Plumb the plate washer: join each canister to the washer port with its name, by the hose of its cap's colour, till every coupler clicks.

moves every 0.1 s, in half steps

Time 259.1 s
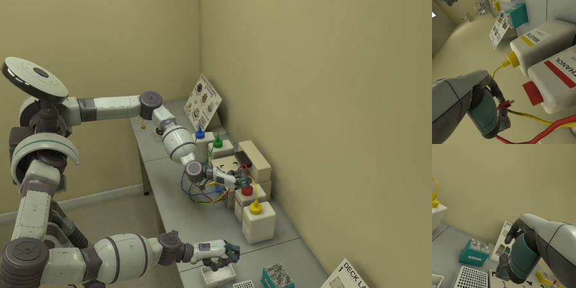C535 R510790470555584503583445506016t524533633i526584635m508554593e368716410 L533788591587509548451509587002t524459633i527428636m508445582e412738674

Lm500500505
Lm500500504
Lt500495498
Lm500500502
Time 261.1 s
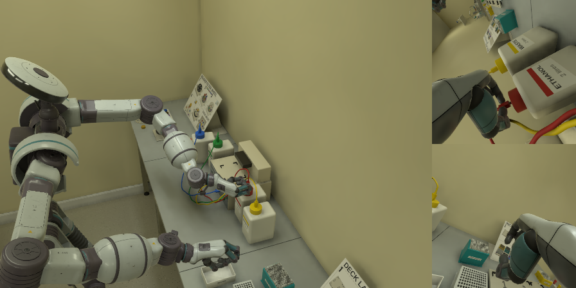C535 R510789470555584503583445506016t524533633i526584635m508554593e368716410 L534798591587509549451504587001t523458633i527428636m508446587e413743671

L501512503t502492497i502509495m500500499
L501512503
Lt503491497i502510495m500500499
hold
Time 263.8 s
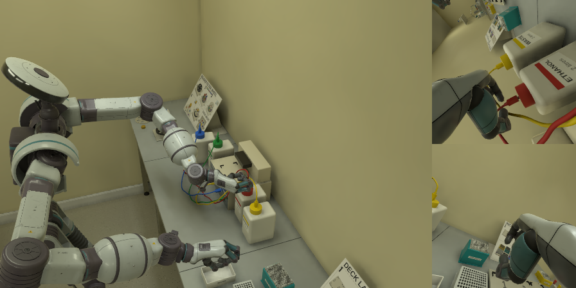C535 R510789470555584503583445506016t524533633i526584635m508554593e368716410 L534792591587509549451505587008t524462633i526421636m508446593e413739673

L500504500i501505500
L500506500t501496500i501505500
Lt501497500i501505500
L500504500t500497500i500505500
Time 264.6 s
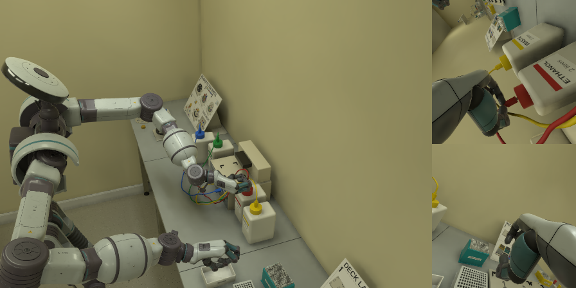C535 R510789470555584503583445506016t524533633i526584635m508554593e368716410 L534794591587509549451505587000t524455634i528432636m508446593e413740673

Lt500496497i500505497m500500499
Lm500500498
Lm500500497
L502498501i501504498
Lm500500498
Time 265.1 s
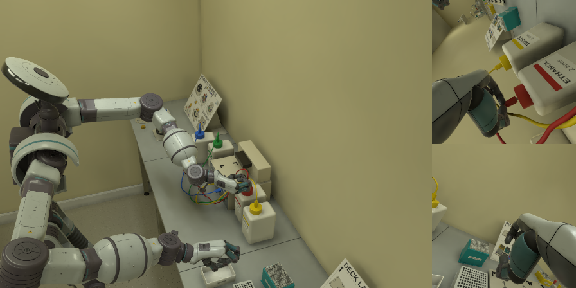C535 R510790470555584503583445506016t524533633i526584635m508554593e368716410 L534793591587509549451505587000t524455633i528433636m509446590e413740673

hold
L499500502
hold
hold
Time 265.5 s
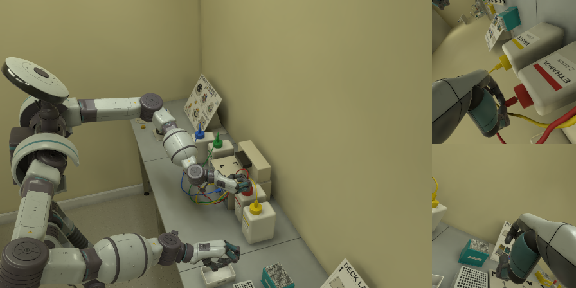C535 R510789470555584503583445506016t524533633i526584635m508554593e368716410 L534793591587509549451505587000t524455633i528433636m509446589e412740673

L496504498
L496508498
L496512498
L498516499
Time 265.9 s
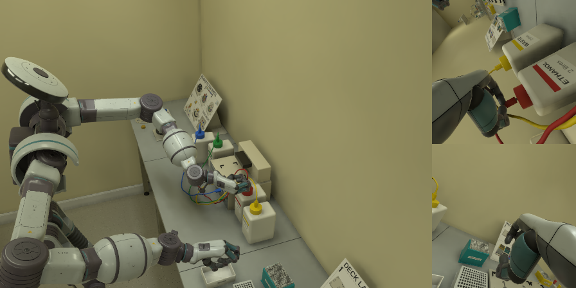C535 R510789470555584503583445506016t524533633i526584635m508554593e368716410 L533794591587509549451505587000t523454633i528433636m509446589e412741673

L501518498t501496499
L500520500i501505498
L500522500t501496498i501505497m500500499
L500524500t501495498i501506497
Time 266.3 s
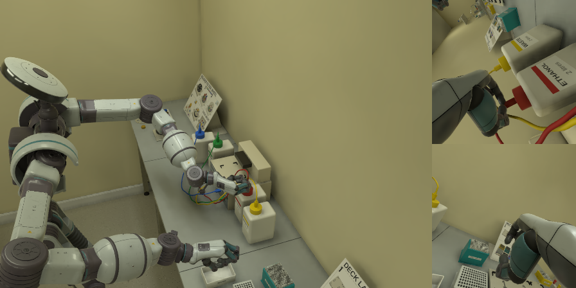C535 R509789470555584503583445506016t524533633i526584635m508554593e368716410 L533795591587509549451506587000t523454633i527432636m509446588e412742672

Li501507496m500500498
L502514501t501494497
Li502508495
Lt502493497i502509495m500500499
L502510501
L502506501
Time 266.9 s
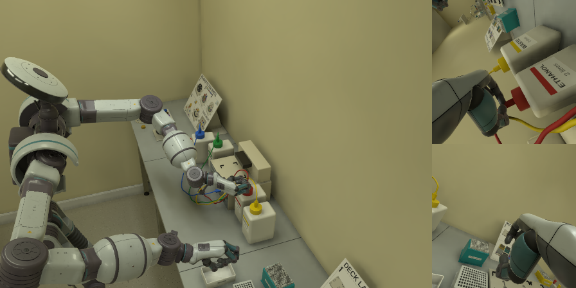C535 R509790470555584503583445506016t524533633i526584635m508554593e368716410 L533796591587509549451505587000t524453633i527432636m509445586e412743672

L502502501t502491496i502511494m500500499e501490498
L502498501
hold
Lt501489495i502512493m500500499
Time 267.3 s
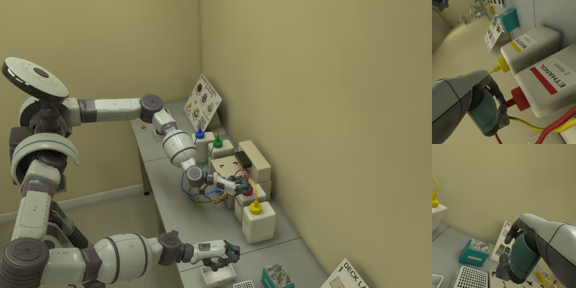C535 R510789470555584503583445506016t524533633i526584635m508554593e368716410 L533796591587509549451505587000t524454633i527433636m509445585e413741672

hold
hold
Lt502488493i503513492m500500498
Lt501490494i502510493m500500499
Lt501499497i501500497m500500503
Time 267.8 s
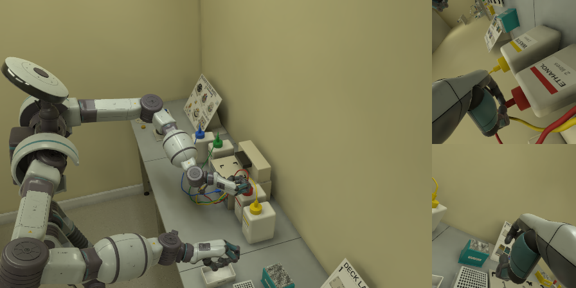C535 R510789470555584503583445506016t524533633i526584635m508554593e368716410 L534796591587509549451505587000t524454633i527433636m509445584e412741672

L500502500t500509499i498488499m500500503
Lt500513501i498484500m500502506
Lt500513501i498485501m500502505
Lt500507501m500500505
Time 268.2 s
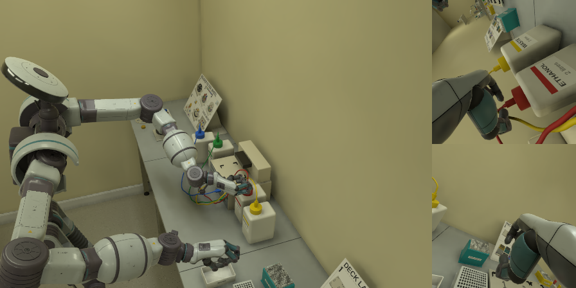C535 R510789470555584503583445506016t524533633i526584635m508554593e368716410 L534796591587509549451505587012t524465633i526418635m509447590e412741672

R497502512 L494502495t500502500i500498500
R488502530501498503500 L481498489
R476504555501496503500 L464492479m500499501
R468504578499494502500 L445484470e499488506
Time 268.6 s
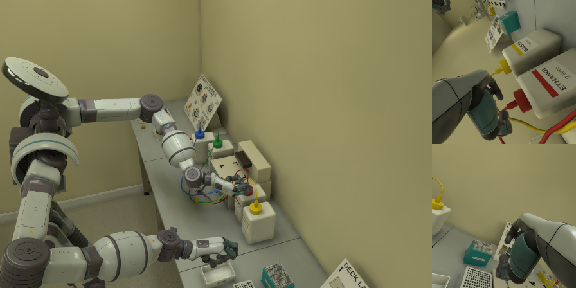C535 R508790476554584505584446507016t524533633i526584635m508554593e369716410 L530795588587509549451505587016t524467633i526416635m509446593e412741673

R459506598499494502500 L428476460e502482505
R456506603501492503500 L416468454e502482505
R457506606501492503500 L406466461498498499500e498488510
R459506607500492504500 L399468480494494499500e491494520
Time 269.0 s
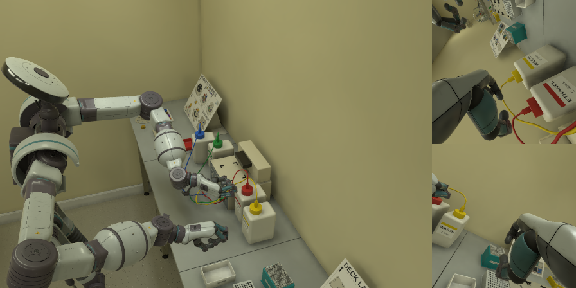C535 R499791497552585507584447512016t524533633i526584635m508554593e374719411 L513789580587509548451505587016t524467633i526416635m509446593e412738674

R458506609500492504500 L399476513489492499500e480504537
R458508609500492504500 L407486547483490499500e469514556
R459508611501494503500 L419494575481486498500e458522571
R461508612501494503500 L428500588479486497500e451526577
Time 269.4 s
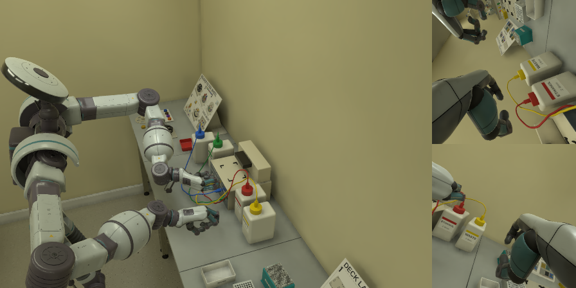C535 R490792520550586510585449516016t524533633i526584635m508554593e384726415 L493785587584515552446515583016t524467633i526416635m509446593e406740686

R462508610500494504500 L435504593479486497500e444526578
R463510608500494504500 L436506594478486499500e440524578
R463508608501494503500 L435502593477486498500e436522576
R463512608501494503500 L435504593478486496500e430522574
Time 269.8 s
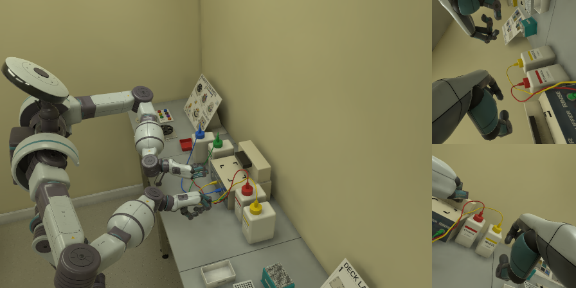C535 R482794543547587513585451519016t524533633i526584635m508554593e399737423 L479786607579523557439528574016t524467633i526416635m509446593e393744702

R465510609500494504500e581554562 L435504593479484497500e427520572
R466510610498494504500e583552572 L436502596479484497500e421514569
R466514610500496504500e584556581 L437504597478486499500e416512571
R468514611500496504500e580560588 L439504597478486499500e410510571
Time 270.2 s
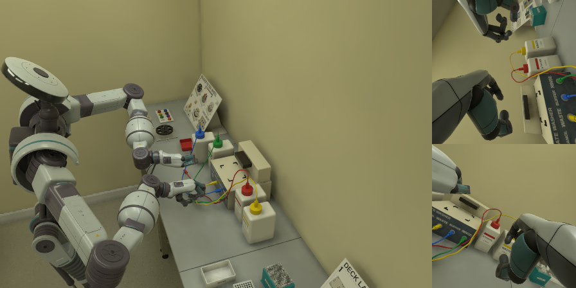C535 R475797566544588515586453522016t524533633i526584635m508554593e416748437 L465787626574531560433539563016t524467633i526416635m509446593e377747717

R468512611500496504500e575560595 L439504597478486499500e405506566
R470512612501496503500e572556602 L441502598478486496500e399500561
R470514612501498503500e567554608 L443502599478486496500e393496558
R474516612500498504500e560554614 L445504600478486499500e391492555
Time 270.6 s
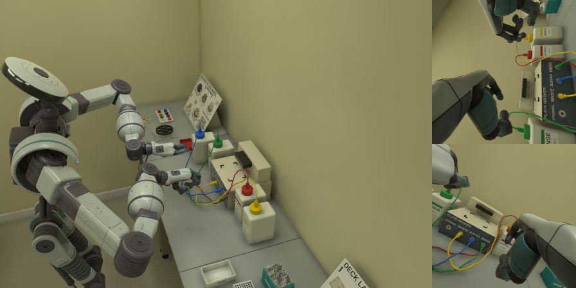C535 R469800589541590517586456524016t524533633i526584635m508554593e431760458 L453788646569540560428550549016t524467633i526416635m509446593e356747731

R476516613500498504500e552550615 L448502602478486499500e386486551
R476518613502498505500e546546619 L450502602478486499500e382484544
R476518613502498505500e539542620 L450502602478486499500e378480538
R479518612e532540621 L452502603478486499500e377476533
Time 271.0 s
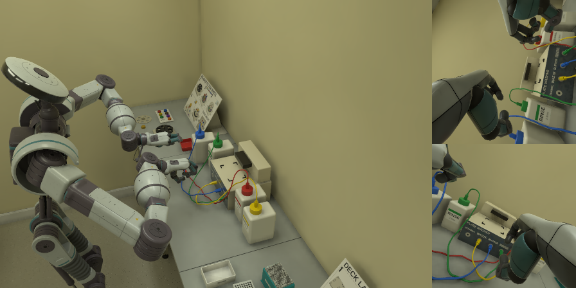C535 R464803613537591518588459524016t524533633i526584635m508554593e441770483 L442788668563550560424556533016t524467633i526416635m509446593e331744740

R479518612501500503500e524536619 L454502604477488498500e375470526
R479518612502500505500e518534619 L455502605477488498500e376468520
R479522612502500505500e510532615 L456502608477486498500e378468511
R480530610502498505500e502530609 L456502608478486499500e381470504
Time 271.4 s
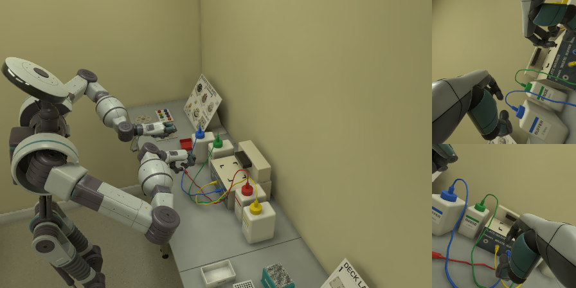C535 R459808637534592519589462524016t524533633i526584635m508554593e445777508 L432789689558558556423562516016t524467633i526416635m509446593e305738745

R480540605503498504500e495532601 L459502607478488499500e386468498
R479554596503498504500e486536591 L461502608477488498500
R479570587503498504500e481540579 L462502610477486498500
R482582576503498504500e474540565 L463500608477486498500
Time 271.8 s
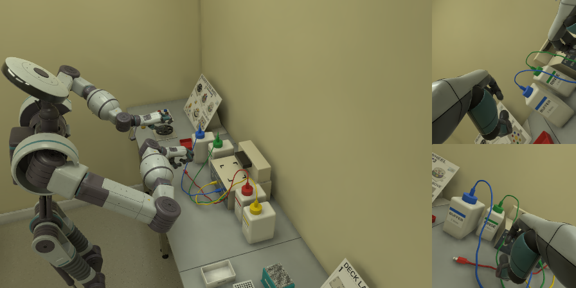C535 R455818658531593520590465525016t524533633i526584635m508554593e443784528 L424790712554567552423564498016t524467633i526416635m509446593e283731743

R483594560e470542550 L465500609477488498500
R487596547502498501500e471540535 L465500609478488499500
R489588533502498501500e474536523 L465502609478488501500
R493566519502498501500e482528511 L466502610477486498500
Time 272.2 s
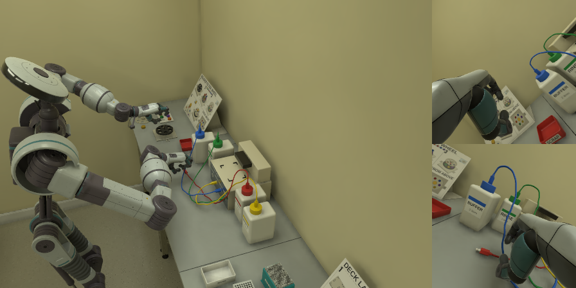C535 R452837669529594520591467526016t524533633i526584635m508554593e437792537 L417791734550574545424562481016t524467633i526416635m509446593e266727739

R496538509502498501500e488516503 L468500611477486498500
R498518504e495508497 L468502611477488498500
Re499502497 L469500609478488499500
L469504605480488500500
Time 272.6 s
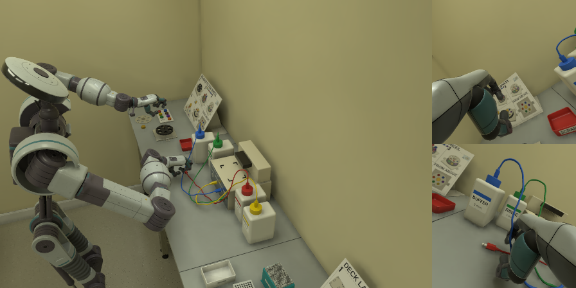C535 R452842670528594521591467526016t524533633i526584635m508554593e435794538 L410792757547581536428558463016t524467633i526416635m509446593e257724736

L475502587483488499500
R501500498 L481502564487492499500
L489500537492494498500
L495498515
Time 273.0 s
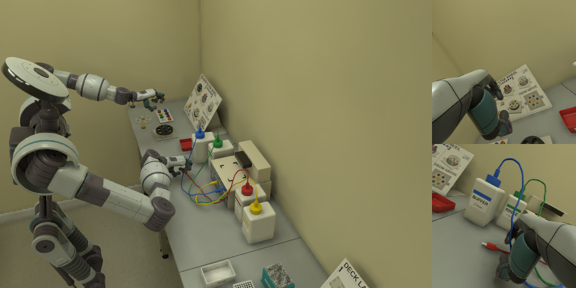C535 R451842670528594521591467526016t524533633i526584635m508554593e435794538 L406792771546584530431555453016t524467633i526416635m509446593e254723735

hold
hold
hold
hold
